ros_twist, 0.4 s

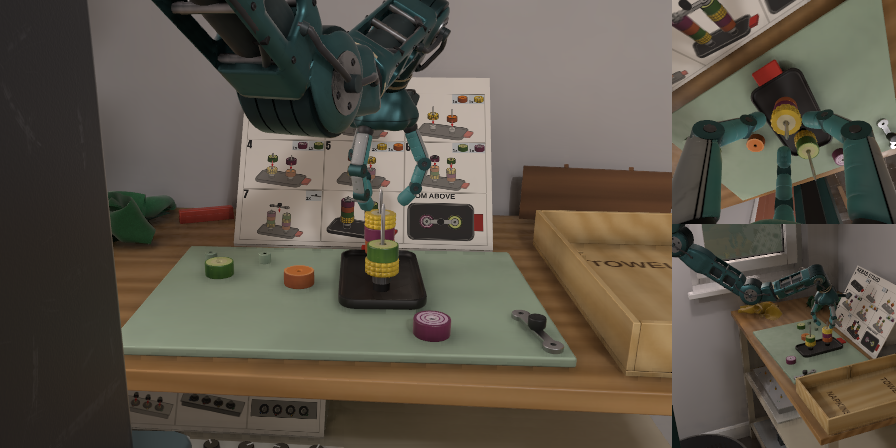R 611 -202 124, 0 0 -100, -87 -50 0, 50, tips 0 -33 152, 29 17 152, -28 16 153. Camera -232 -166 331, 96 3 -28, 3 -100 0

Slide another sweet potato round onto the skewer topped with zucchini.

twist: {linear: {x: -0.031, y: 0.062, z: 0.077}, angular: {x: 0.01, y: 0.00, z: 0.01}}
gripper: {position: 0.049}
thumb: {thumb_x: 0.000, thumb_y: 0.000, thumb_z: 0.000}
index: {index_x: 0.000, index_y: 0.000, index_z: 0.000}
middle: {middle_x: 0.000, middle_y: 0.000, middle_z: 0.000}
